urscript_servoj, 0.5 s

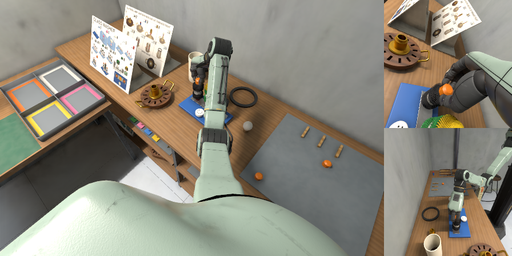R joints -36 46 73 17 -86 -26, 628 492 163, 0 0 -100, 41 91 0, 22, tips 20 36 148, 31 77 149, 7 78 149, -13 52 68. Torso joints 658. Base. Camera 83 48 767, 42 38 -82, 67 -74 0
servoj([-0.6260, 0.8072, 1.2746, 0.3019, -1.5088, -0.4472])
rq_move(206)
set_thumb([0.020, 0.036, 0.148])
set_index([0.031, 0.077, 0.149])
set_middle([0.007, 0.078, 0.149])
set_ring([-0.013, 0.052, 0.068])
set_torso([0.658])
set_base([0.000, 0.000, 0.0000])

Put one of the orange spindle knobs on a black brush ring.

servoj([-0.6626, 0.7696, 1.3249, 0.1626, -1.4722, -0.2331])
rq_move(239)
set_thumb([0.021, 0.053, 0.143])
set_index([0.029, 0.070, 0.147])
set_middle([0.008, 0.070, 0.146])
